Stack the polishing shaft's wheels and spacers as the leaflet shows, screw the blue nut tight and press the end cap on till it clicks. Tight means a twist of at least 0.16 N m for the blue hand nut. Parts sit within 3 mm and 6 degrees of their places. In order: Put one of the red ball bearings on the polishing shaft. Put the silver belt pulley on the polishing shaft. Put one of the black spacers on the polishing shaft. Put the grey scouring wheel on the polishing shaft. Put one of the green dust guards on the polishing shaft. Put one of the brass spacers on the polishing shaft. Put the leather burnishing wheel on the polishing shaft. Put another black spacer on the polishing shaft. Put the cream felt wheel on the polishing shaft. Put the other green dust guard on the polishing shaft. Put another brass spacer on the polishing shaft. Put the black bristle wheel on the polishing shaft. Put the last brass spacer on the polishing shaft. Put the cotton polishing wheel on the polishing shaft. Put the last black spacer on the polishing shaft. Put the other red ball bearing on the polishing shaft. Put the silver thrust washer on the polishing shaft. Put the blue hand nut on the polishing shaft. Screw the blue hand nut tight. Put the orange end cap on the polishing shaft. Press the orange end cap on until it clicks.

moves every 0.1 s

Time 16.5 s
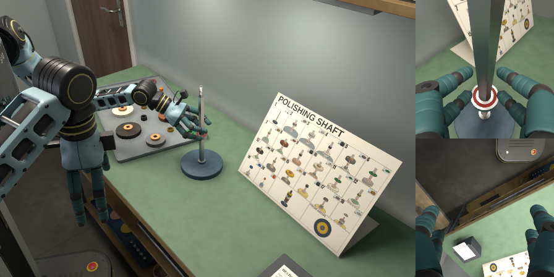C537 R449615362500600500480500598112t519434631i519566631m481566631r481434631e406593309 L498666478584550479475500403029t519522631i519477631m481475631r481525631e378652505

L498565500m500526491r500473490e492505494
L498560500
L498547501m500526490
L498534501m500527490r500472490
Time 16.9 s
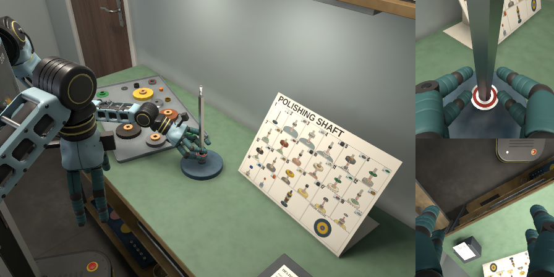C537 R450615362500600500480500598112t519434631i519566631m481566631r481434631e406593309 L498686478584550479475500403029t519522631i519477631m481475631r481525631e376653503

L498518501r500472489
hold
L499501501m500528489r500471489
hold
Lr500471488
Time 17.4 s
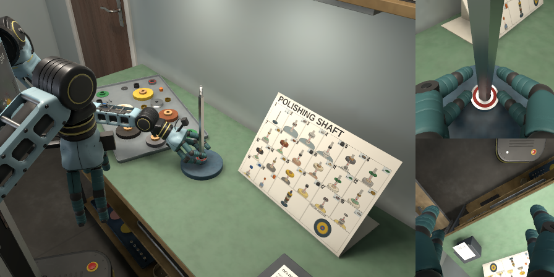C537 R449615362500600500480500598112t519434631i519566631m481566631r481434631e406593309 L498689478584550479475500403029t519522631i519477631m481475631r481524631e376654503

Lt500506500i500494500m500523491r500476490
L499500500t500518500i500482500m500511495r500489495
Lt500518500i500481500m500506496r500493496
L499501500m500503497r500496497
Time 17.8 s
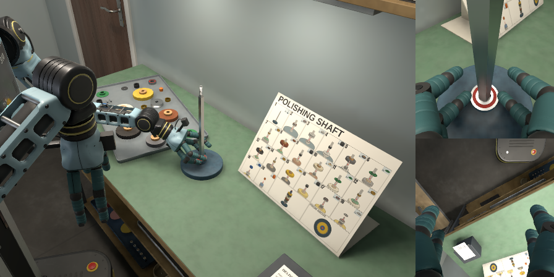C537 R449615362500600500480500598112t519434631i519566631m481566631r481434631e406593309 L498689478584550479475500403060t519539631i519462631m481474630r481525630e376654503

Lm500500498r500499498
Lm500498500r500502500
L497498501t500501500i500499500m500495500r500505500
L490496503m500493501r500508501
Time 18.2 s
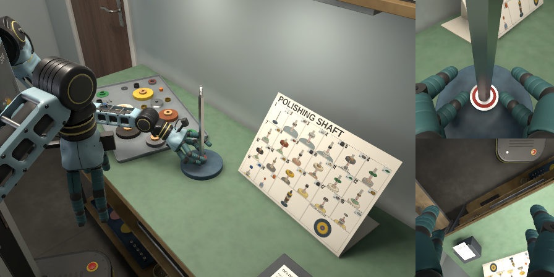C537 R449615362500600500480500598112t519434631i519566631m481566631r481434631e406593309 L497689478584550479475500403067t519542631i519458631m481471630r481528630e376654503

L481493507m500489501r500512501
L471489514500502500500m500489502r500512502
L463485521500504500500r500509501
L459481531500506500500
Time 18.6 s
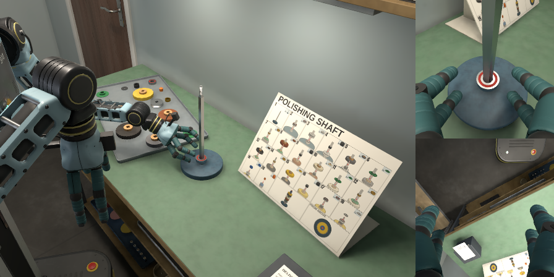C537 R449615362500600500480500598112t519434631i519566631m481566631r481434631e406593309 L488685482583550477473501404068t519542631i519458631m481460631r481540631e368654508

L457477539499506500500e463481556
L459475547
L462474551500500500500
L468474555500495500500
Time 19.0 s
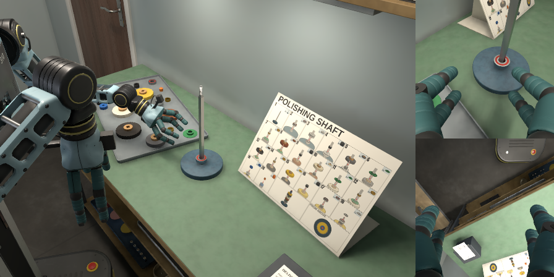C537 R449615362500600500480500598112t519434631i519566631m481566631r481434631e406593309 L474677498583550475470500404068t519542631i519458631m481459632r481541631e355648525

L473475557500490500500
L477477560500485501500
L480479562500481501500
L482481563500478501500
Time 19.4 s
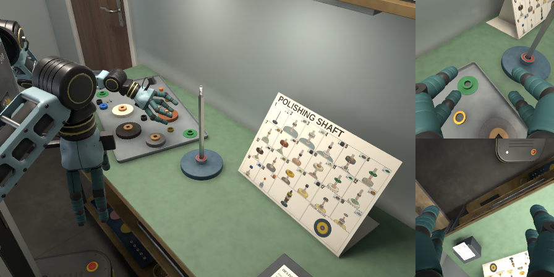C537 R449615362500600500480500598112t519434631i519566631m481566631r481434631e406593309 L466670518585551489487500401068t519542631i519458631m481459632r481542631e344642531

L484483564501477501500
L485485563501476501500e488505489
L485488562501475502500e493506488
L484491561500475501500e496509486
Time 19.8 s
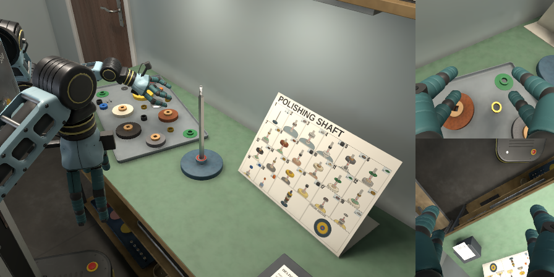C537 R449615362500600500480500598112t519434631i519566631m481566631r481434631e406593309 L461665540584553512514500401068t519542631i519458631m481459632r481542631e339643529

L483495561500475501500e499511485
L481499560500474501500e502512484
L481503558500474500500
L480510556501474500500
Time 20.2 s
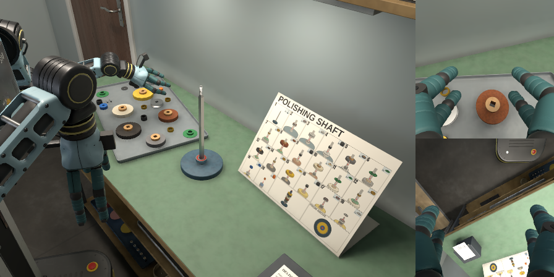C537 R449615362500600500480500598112t519434631i519566631m481566631r481434631e406593309 L455665560577553535541500409068t519542631i519458631m481459632r481542631e339646524

L479518553501475499500
L478529548501475499500
L478538542502477498500e513517470
L482541530502481498500e513516470
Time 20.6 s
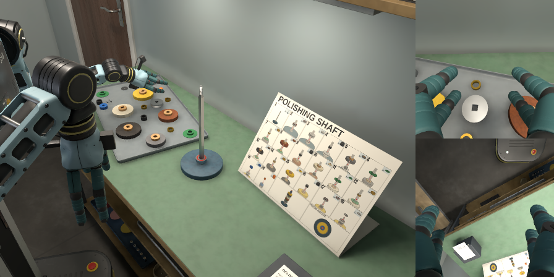C537 R449615362500600500480500598112t519434631i519566631m481566631r481434631e406593309 L448674577566552555564500423068t519542631i519458631m481459632r481542631e342651516

L486537519502485498500e513513473
L492524508
L496513502
hold
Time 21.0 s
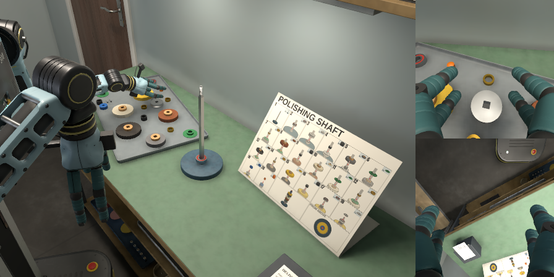C537 R449615362500600500480500598112t519434631i519566631m481566631r481434631e406593309 L446682580561550562571500430068t519542631i519458631m481459632r481542631e345654509

L499501500
hold
L499501500
L500509499
L502518499
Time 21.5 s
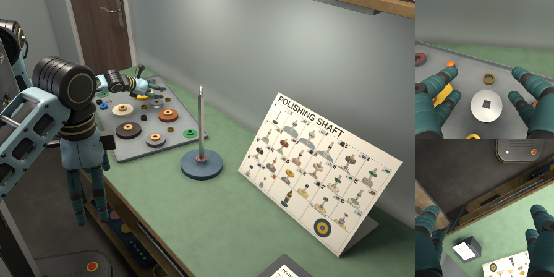C537 R449615362500600500480500598112t519434631i519566631m481566631r481434631e406593309 L446683580561550562572500430068t519542631i519458631m481459632r481542631e345654509

L502524499
L502527499
L500523499
L500519499
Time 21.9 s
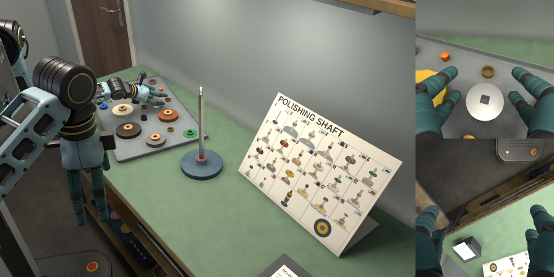C537 R449615362500600500480500598112t519434631i519566631m481566631r481434631e406593309 L447692580561550562572500430068t519542631i519458631m481459632r481542631e348656506

L499511499
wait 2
L499500500
hold
Lt500495500i500506500m500505500r500494500
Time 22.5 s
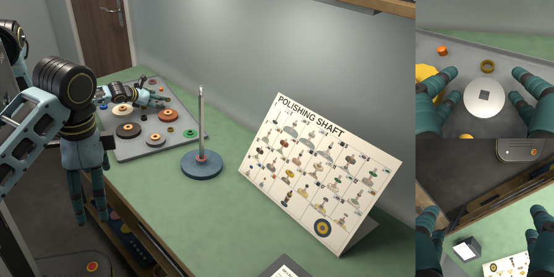C537 R449615362500600500480500598112t519434631i519566631m481566631r481434631e406593309 L447695579561550562571500430068t519542631i519458631m481459632r481542631e349656505

Lt500489500i500512500m500511500r500488500
L499500500t500492500i500507500m500506500r500493500
Lt500491499i500513498m500513498r500486498
L499499500t500482495i500528491m500530491r500471491
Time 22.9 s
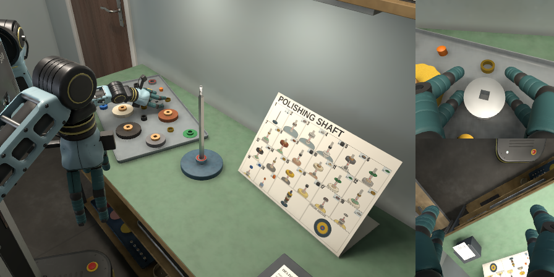C537 R449615362500600500480500598112t519434631i519566631m481566631r481434631e406593309 L447695579561550562571500430048t519532631i519468631m481465632r481534631e349656505

Lt500472490i500542482m500545481r500456481
L499497500t500481493i500530487m500541484r500460484
L499494500t500513504i500481506m500504500r500498501
L499489500r500497501e497499504
